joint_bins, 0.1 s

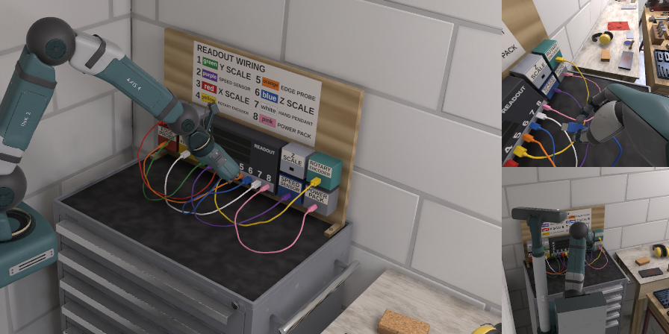R joints 24 16 116 14 80, 580 -192 168, 56 40 -72, 9 -90 -42, 5, tips 10 22 126, 21 45 119, 5 40 64. Torso joints 732. Base. Camera -671 -1324 1118, 67 57 -48, 67 -74 6

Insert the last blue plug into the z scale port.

130 133 121 129 128 0 128 128 128 128 128 128 128 128 128 128 128 128 128
